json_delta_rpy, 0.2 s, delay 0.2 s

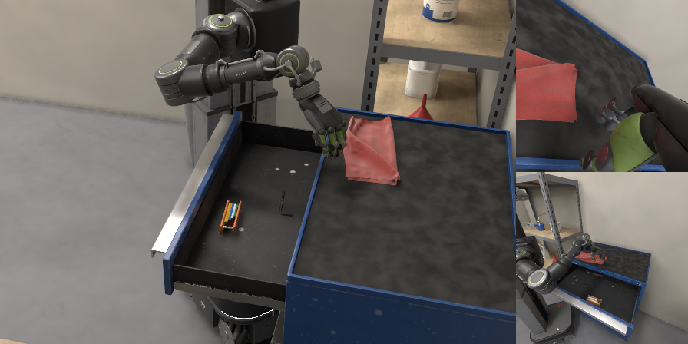R 533 -128 1045, 0 0 -100, 97 26 0, 41, tips 16 21 113, 24 78 114, 6 79 115, -11 78 111, -28 80 98. Camera 1633 -1031 1976, -68 44 -58, 53 85 2

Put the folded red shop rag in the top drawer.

{"arm": {"position": {"x": 10.4, "y": 17.8, "z": -2.8}, "rotation": {"roll": 0.1, "pitch": 0.1, "yaw": -8.2}}}
